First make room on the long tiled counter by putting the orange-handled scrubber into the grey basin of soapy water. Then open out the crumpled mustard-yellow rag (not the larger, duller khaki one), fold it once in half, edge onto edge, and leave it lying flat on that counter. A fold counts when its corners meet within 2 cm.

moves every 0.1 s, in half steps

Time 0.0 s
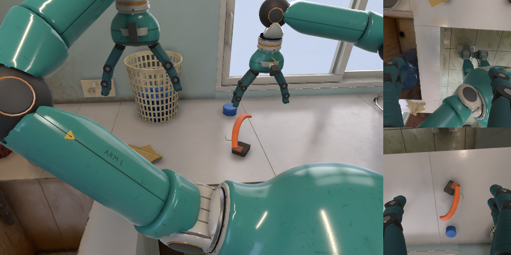C534 R551592421501600500400501492126t500425646i512574647m488574647e623547403 L475561378500600500600500507126t500575645i512426647m488426647e448539319

Rt500501500i500499500m500499500 Lt500499500i500501500m500501500
R515506506500496500500t500509500i500491500m500491500 L498516501504500495500t500491500i500509500m500509500
R535516516500490500500t500512500i500488500m500488500 L495542503510502486500t500488500i500512500m500512500
R537518516500488500500t500511500i500489500m500489500 L495548505512504485500t500489500i500511500m500511500
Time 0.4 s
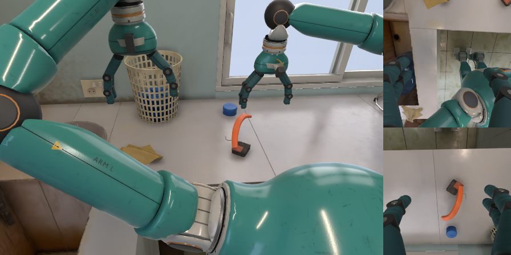C534 R556594423500600500401501488111t500435646i512563647m488563647e626548404 L475567378506600504600493506112t500565646i512436647m488436647e443544319

R524512511500492500500t500508499i500490499m500490499 L497532503509502490500t500492500i500511500m500511500
R515506506500496500500t500506500i500489500m500489500 L499518502504500495500t500493500i500511500m500511500
R514506504500496500500t500506500i500489500m500489500 L500514500503500497500t500494500i500511500m500511500
R513506506500496500500t500506500i500488500m500488500 L498514501504502495500t500494500i500511500m500511500
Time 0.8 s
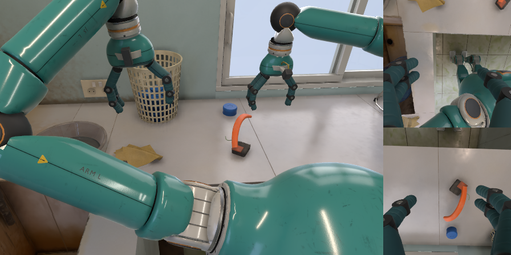C534 R560595424500600500401500484090t500443646i512551647m488551647e630550404 L475571379511599508599489505090t500556646i512449647m488449647e436553321

R511504505500496500500t500507500i500489500m500489500 L498514501504502495500t500494500i500511500m500511500
R511504505t500508500i500489500m500489500 L498514501504500495500t500493500i500511500m500511500
R514506504500496500500t500509500i500495500m500495500 L498514501504500495500t500492500i500504500m500504500e482532514
R513506506t500509500i500495500m500495500 L496516501504500495500t500491500i500505500m500505500e484528506
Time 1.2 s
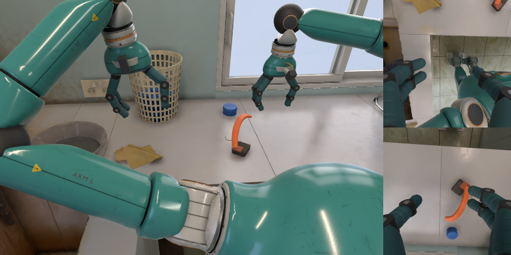C534 R562596425500600500402500481070t500453646i512540647m488540647e633551404 L475574380515598511599485504072t500548646i512459647m488459647e431560325

R511504505500496500500t500509500i500495500m500495500 L496516501504500495500t500491500e484528504
R511504505t500508500 L499514502503500497500t500499500e485526508
R511508505500496500500t500503499i500495499m500495499 L502514501503502497500t500486498i500514498m500514498e492516500
R513506506500496500500t500515497i500486497m500486497 L504514501503502497500t500498499i500502499m500502499
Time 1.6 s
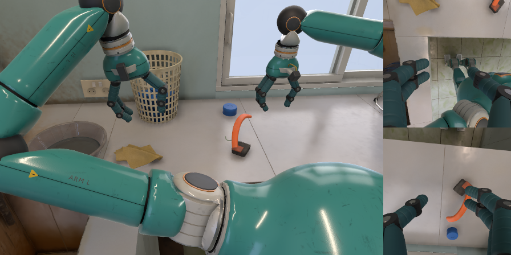C534 R565598426500600500402500478056t500461645i512534646m488534646e635552404 L475577380518598513598482502053t500538645i512467646m488467646e428565325

R514506504500496500500t500505499i500496499m500496499 L502514501504502495500t500484497i500510498m500510498
R515506506500496500500t500500501i500504501m500504501 L499518502504502493500t500503501i500494501m500494501
R541518517500488500500 L505546514511504489500t500504501i500494501m500494501
R571532530500480500500t500497501i500505501m500505501e560520494 L512576530520506481500t500507501
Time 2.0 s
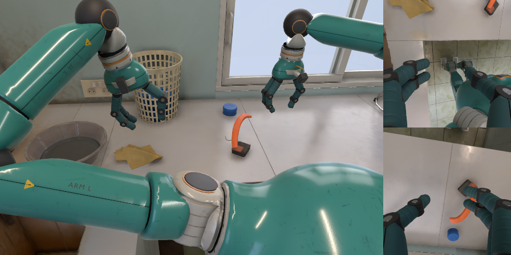C534 R571601429500600500404500471053t500464646i512535647m488535647e640554405 L476585382525595518597474499056t500538646i512464647m488464647e430563315

R588538536500474500500 L529582545521508483500
R589538537500472500500 L542570559518510488500
R589540539500474500500 L553558571514510495500
R589542539500474500500 L560546575510508503500
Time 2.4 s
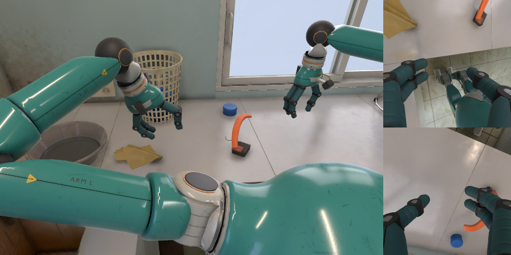C534 R591609437500600500412500453054t500464646i512535647m488535647e655561402 L486600395534590526594468488060t500539646i512462647m488462647e430564314

R589540537501474498500e558526478 L566536576509508506500
R586538536501474498500e549522478 L568530579506510508500
R569530529500478500500e538520483 L568524579506510510500
R550522522500484500500e526516488 L570520579505508512500
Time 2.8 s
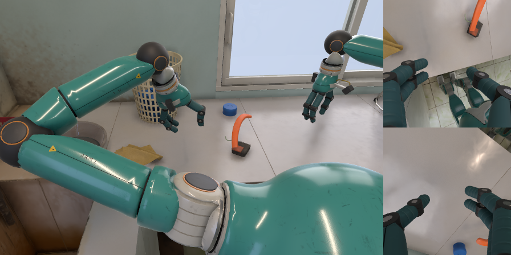C534 R607616443500600500421500438054t500464646i512535647m488535647e666566398 L501606412530591528595475480060t500539646i512462647m488462647e427574346

R528512512e512506493 L572518580505506514500e542536650
L572518578505508514500e555522631
R500500500 L572518578505508514500
L570518577505508512500
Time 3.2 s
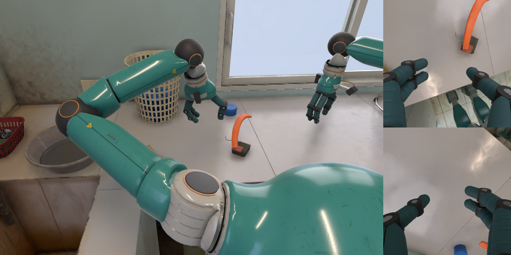C534 R610617444500600500422500437054t500464646i512535647m488535647e668567396 L517609428522593529595485474060t500539646i512462647m488462647e439580375

R500500500 L570520577505508512500
L570518577505508514500
L570518577505508514500
L568518577503510511500
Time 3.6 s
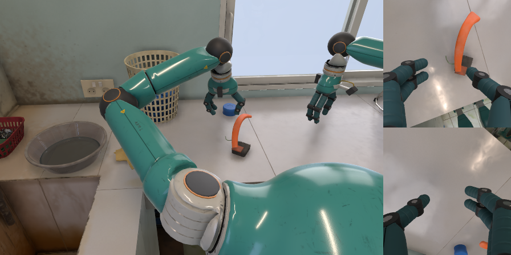C534 R610617444500600500422500437054t500464646i512535647m488535647e668567396 L533613445515594531595495468060t500539646i512462647m488462647e457582393

L555516563504508509500
L540510544504504507500
L520504524503502503500
hold
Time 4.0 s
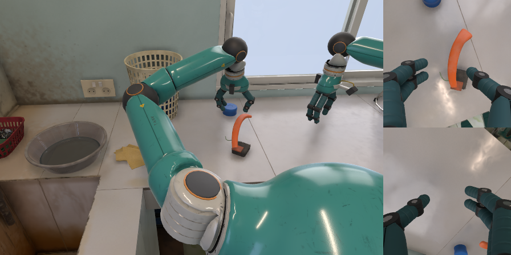C534 R610617444500600500422500437054t500464646i512535647m488535647e668567397 L540615453512594532593500464060t500539646i512462647m488462647e469582400

L499500502
hold
L501502498t500497500i500503500m500503500
L506516493500498500500t500496500
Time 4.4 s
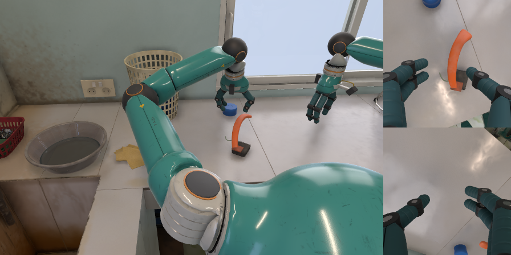C534 R610617444500600500422500437054t500464646i512535647m488535647e668567396 L541616453512594532594500465058t500538646i512463647m488463647e469582400

L511532489t500485497i500512498m500512498
L516546488500496500500t500497500i500502500m500502500
L515554490t500485497i500512498m500512498
L511554497500498500500t500505501i500497501m500497501
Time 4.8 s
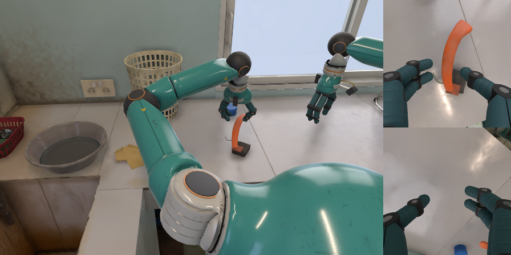C534 R610617444500600500422500437054t500464646i512535647m488535647e668567397 L544626450511594533594500467037t500526644i512472646m488472646e469587401

L505548504t500505501
L504542507
L502534507
L501520504i500499500m500499500
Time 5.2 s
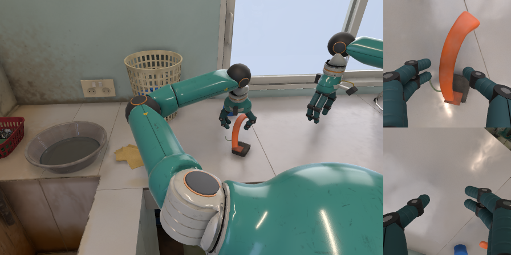C534 R610617444500600500422500437054t500464646i512535647m488535647e668567396 L544634452511594532594500467049t500533645i512467647m488467647e470591402

hold
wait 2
Lt500495500i500505500m500505500
hold
Lt500495500i500505500m500505500
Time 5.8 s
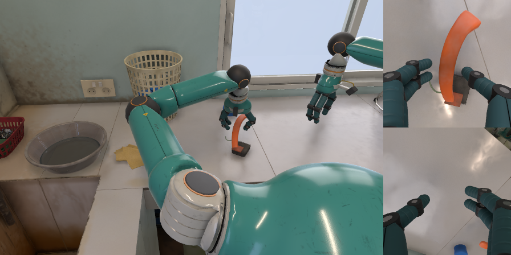C534 R610617444500600500422500437054t500464646i512535647m488535647e668567396 L544634452512594533594500467045t500531646i512469647m488469647e470592402

Lt500495500i500505500m500505500
Lt500495500i500505500m500505500
Lt500495500i500505500m500505500
Lt500495500i500505500m500505500
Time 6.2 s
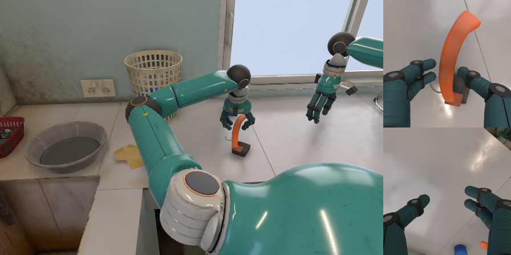C534 R610617444500600500422500437054t500464646i512535647m488535647e668567396 L544634452512594533594500467032t500525645i512476647m488476647e470592402

Lt500495500i500505500m500505500
Lt500495500i500505500m500505500
Lt500495500i500505500m500505500
Lt500495500i500505500m500505500
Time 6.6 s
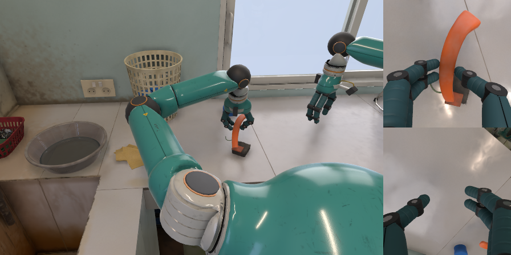C534 R610617444500600500422500437054t500464646i512535647m488535647e668567396 L544634452512594533594500467021t500519646i512481647m488481647e470592402

Lt500499500i500501500m500501500
Lt500492497i500506498m500507498
Lt500484493i500512495m500513495
Lt500478490i500517493m500517493
hold
Lm500517493
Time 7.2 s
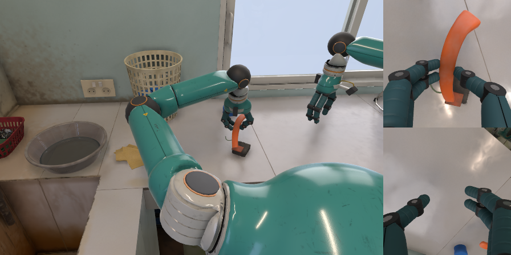C534 R610617444500600500422500437054t500464646i512535647m488535647e668567396 L544634452511594533594500467018t500518645i512483646m488482646e470592402

hold
hold
L486476498500496500500
L468452495500492500500
L452432493500490500500
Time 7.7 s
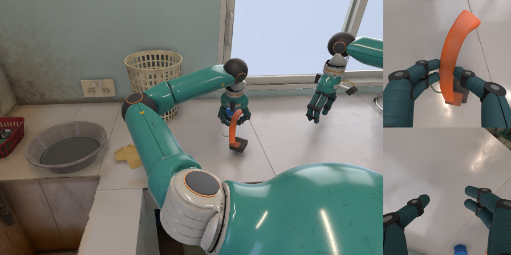C534 R610617444500600500422500437054t500464646i512535647m488535647e668567396 L540628451510594533596500471018t500518645i512483646m488482646e468589401

L439426489498488499500
L423432487498486499500
L411446484500484500500e445468458
L403464482500482500500e439476450
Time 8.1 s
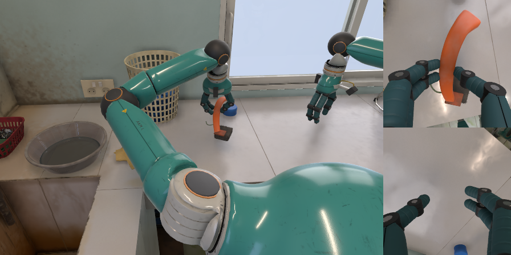C534 R610617444500600500422500437054t500464646i512535647m488535647e668567396 L522614449507594534598500481018t500518645i512483646m488482646e458582394

L400476481500480500500
L398484480499480502500
L397484482499480502500
L397484482498480499500
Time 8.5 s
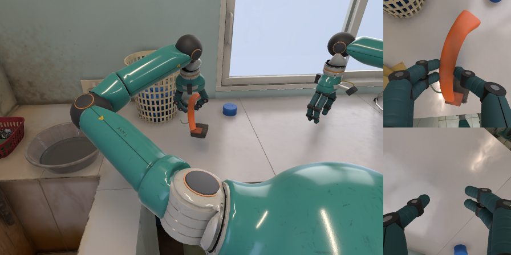C534 R610617444500600500422500437054t500464646i512535647m488535647e668567396 L500611445501594534600500496018t500518645i512483646m488482646e445580382

L397486482500480500500
L397488482500480500500
L397488482500482500500
L397490484500482500500
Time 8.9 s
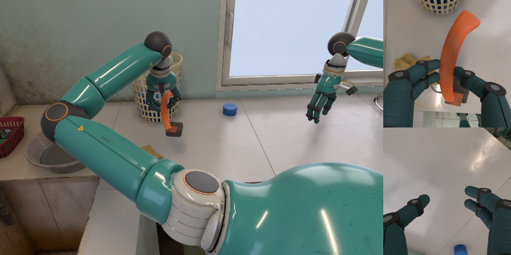C534 R610617444500600500422500437054t500464646i512535647m488535647e668567396 L477608442497594534599499511018t500518645i512483646m488482646e435578368

L397494484499482502500
L397496484499482502500
L395496484500484500500
L395498484500484500500
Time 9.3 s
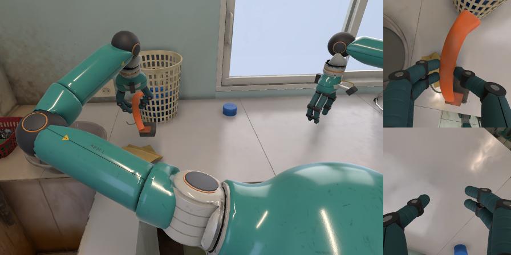C534 R610617444500600500422500437054t500464646i512535647m488535647e668567396 L454607439493594533597499523018t500518645i512483646m488482646e430577356

L394502486499484502500
L396504486499484502500
L396504486500484500500
L396506486500484500500
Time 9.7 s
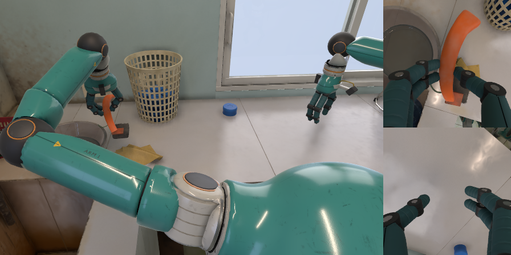C534 R610617444500600500422500437054t500464646i512535647m488535647e668567396 L431608437489594532594500535018t500518645i512483646m488482646e427575348

L396508486500486500500
L396508486499486502500
L396508486501486502500
L396508486502486501500
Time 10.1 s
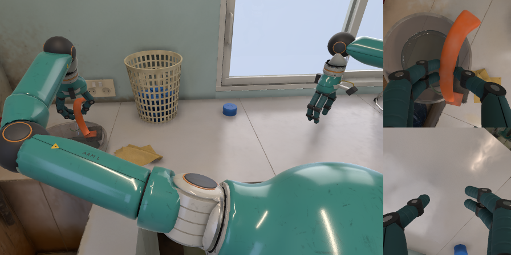C534 R610617444500600500422500437054t500464646i512535647m488535647e668567396 L409610434485594531590500544018t500518645i512483646m488482646e427575344

L400506487500486500500
L420506490499488502500
L443504495499490502500e505496512
L470502496e503496505
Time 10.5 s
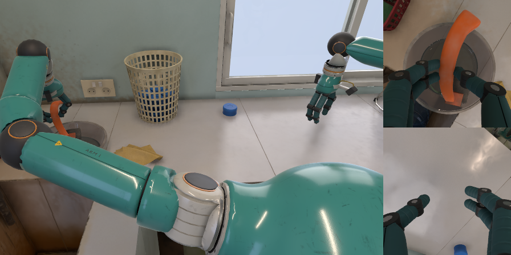C534 R610618444500600500422500437054t500464646i512535647m488535647e668567396 L393611433483594529586500551018t500518645i512483646m488482646e427576347

hold
hold
hold
hold
hold
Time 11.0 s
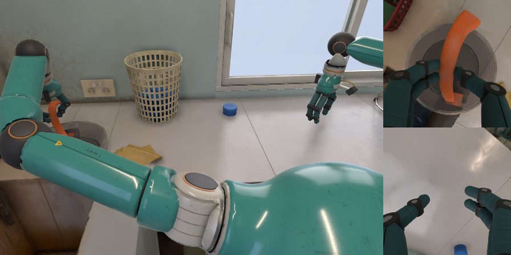C534 R610617444500600500422500437054t500464646i512535647m488535647e668567396 L392611433482594529586500551018t500518645i512483646m488482646e427576347

L496522505
L493546511
L493566511
L496574507
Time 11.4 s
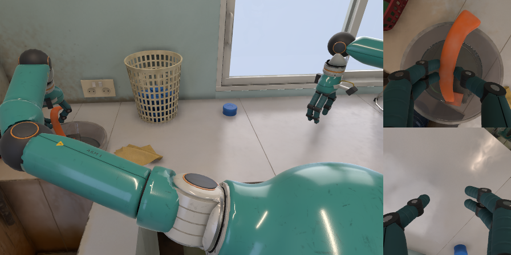C534 R610617444500600500422500437054t500464646i512535647m488535647e668567396 L391620434482594529586500551018t500518645i512483646m488482646e427578347

L499562502
L500544500
L500532500
L498526499
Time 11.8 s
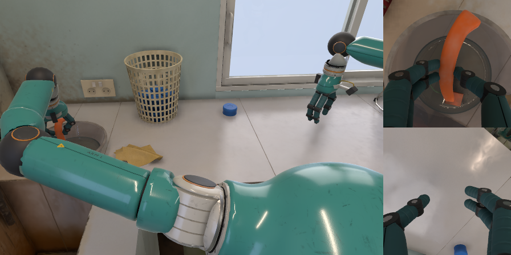C534 R610617444500600500422500437054t500464646i512535647m488535647e668567396 L391631435483594529586500551018t500518645i512483646m488482646e426580346

L500514500
hold
hold
hold
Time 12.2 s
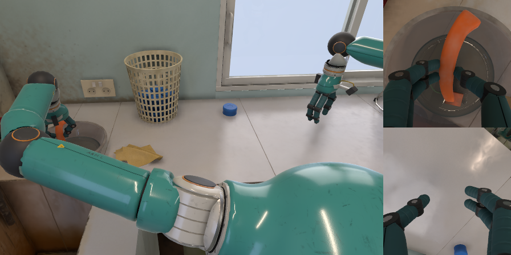C534 R610617444500600500422500437054t500464646i512535647m488535647e668567396 L391633435483594529586500551018t500518645i512483646m488482646e426580346

hold
Lt500484493i500512496m500513495
Lt500494498i500504499m500504499
Lt500501500i500499500m500499500
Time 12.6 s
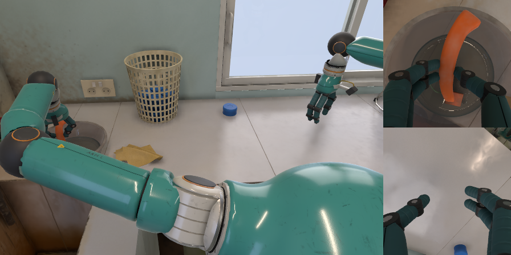C534 R610617444500600500422500437054t500464646i512535647m488535647e668567396 L391633435483594529586500551019t500518645i512482646m488482647e426580346

Lt500502500i500498500m500498500
Lt500503500i500497500m500497500
Lt500504500i500496500m500496500
Lt500510500i500491500m500491500
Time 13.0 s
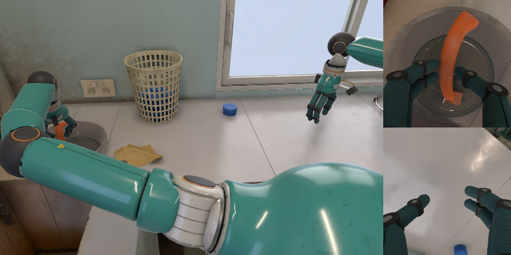C534 R610617444500600500422500437054t500464646i512535647m488535647e668567396 L391633435483594529586500551026t500522646i512479647m488479647e426580346

hold
Lt500506500
hold
L500496500
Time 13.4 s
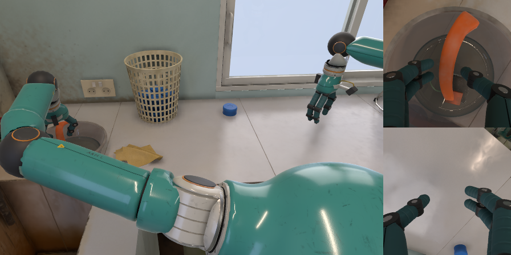C534 R610617444500600500422500437054t500464646i512535647m488535647e668567396 L391633435483594529586500551042t500530646i512472647m488471647e426580346

L500476500
L500450500
L502430499
L513424499499498498500t500495500i500504500m500505500
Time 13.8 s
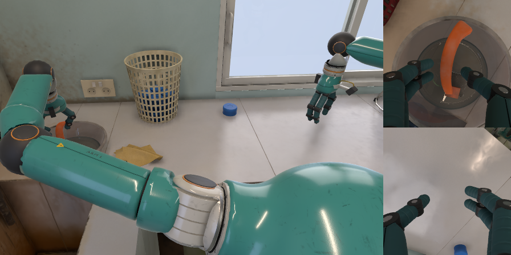C534 R610617444500600500422500437054t500464646i512535647m488535647e668567396 L391626435483594529586500551042t500530646i512471647m488471647e426579347

L542442499496490493500t500492500i500507500m500508500
L573466497491482489500t500494499i500505499m500505499
L595486495487478486500t500497500i500503500m500503500
L603498495487476486500t500495500i500505500m500505500
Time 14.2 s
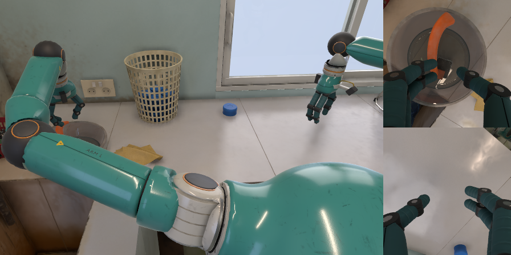C534 R610617444500600500422500437054t500464646i512535647m488535647e668567396 L405615433486597522579498561029t500523645i512477646m488477646e427577349

L603506495487476486500
L602510497489476487500t500498500i500501500m500501500e505496514
L604514497489476487500t500490497i500507498m500508498
L605516496489476487500t500499500i500502500m500502500
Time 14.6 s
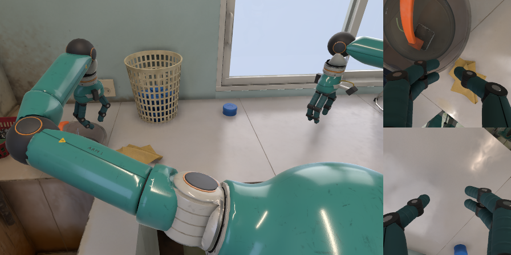C534 R610617444500600500422500437054t500464646i512535647m488535647e668567396 L428616432492599512567497574020t500518645i512481646m488481646e428577352

L601520494491476489500t500495498i500504499m500505499
L601522496492476492500t500504501i500499501m500498501
L601526494492476492500
L599530496492478492500
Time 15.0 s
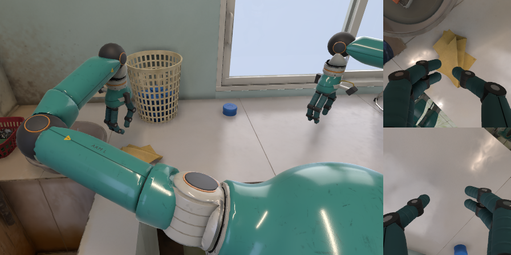C534 R610617444500600500422500437054t500464646i512535647m488535647e668567396 L450621430496600505552498585017t500517645i512483646m488483646e429579357

L586536497493480494500
L571544497495482496500
L552558498497484497500e505510514
L535566499499488498500e502512509
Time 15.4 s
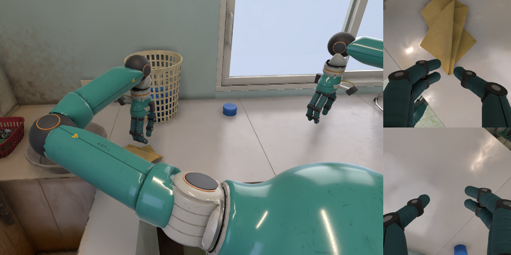C534 R610618444500600500422500437054t500464646i512535647m488535647e668567397 L466631428499600501540500592019t500519645i512482647m488482647e431582362

L523560500499492498500
L513550499501494498500
L504528499500496500500
L501510498
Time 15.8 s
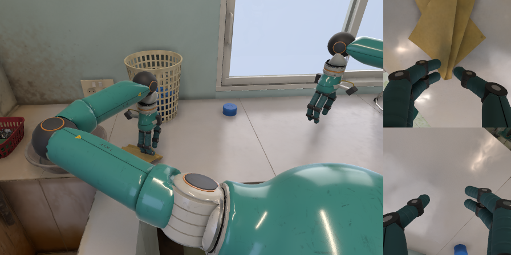C534 R610617444500600500422500437054t500464646i512535647m488535647e668567397 L469641428500600500536500593019t500519645i512482647m488482647e431585363

hold
hold
L500506500
L502518501
L504528501
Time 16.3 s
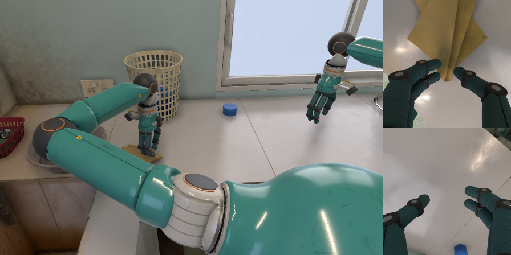C534 R610617444500600500422500437054t500464646i512535647m488535647e668567397 L470643428500600500536500593019t500519645i512482647m488482647e431585363

L502532501500498500500
L500526500
L500514500
L500506500
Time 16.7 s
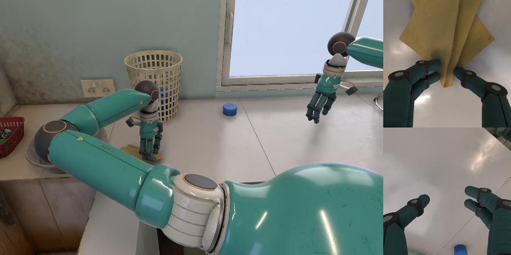C534 R610617444500600500422500437054t500464646i512535647m488535647e668568397 L470648428500600500535500594019t500519645i512482647m488482647e431587364

L500504500
L500506500
L500506500
L513506506
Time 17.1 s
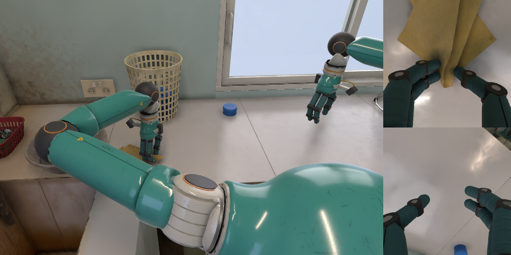C534 R610617444500600500422500437054t500464646i512535647m488535647e668567397 L470649428500600500535500594019t500519645i512483646m488482647e431588364

L539506515501502498500i500499500
L565504526501504498500
L584504533500504500500
L593504540500504500500
